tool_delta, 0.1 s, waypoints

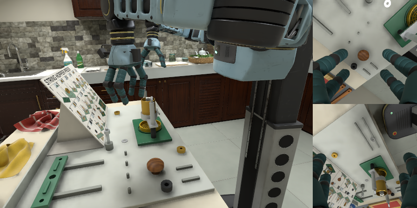R -31 127 974, -8 97 -25, 95 0 -31, 112, tips 18 -66 131, 19 66 131, -19 66 131, -19 -66 131. L -84 143 479, 0 100 0, 53 0 85, 51, tips 19 34 131, 19 -33 131, -19 -33 131, -19 34 131. Base. Camera 377, -1 34 94, 100 4 0

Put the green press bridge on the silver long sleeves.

R501499500500500501500t500500500i500499500m500499500r500501500 L514471508500500521503t500501500i500498500m500499500r500501500 B501500500
